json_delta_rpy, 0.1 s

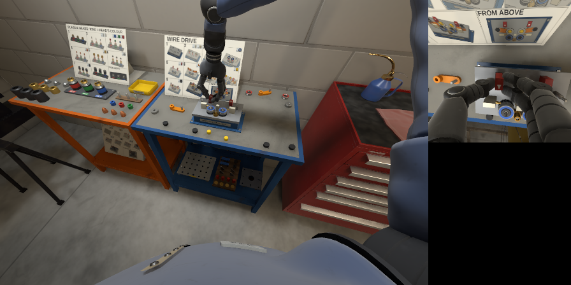R 781 -42 96, 8 6 -99, -34 -94 -8, 10, tips 0 -18 176, 15 15 178, -15 14 178. Base. Camera 133 -10 535, 63 -4 -77, -7 -100 0

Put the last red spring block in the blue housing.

{"arm": {"position": {"x": 1.1, "y": 0.9, "z": -1.9}, "rotation": {"roll": -1.1, "pitch": 1.4, "yaw": 0.0}, "grip": 0.00}}
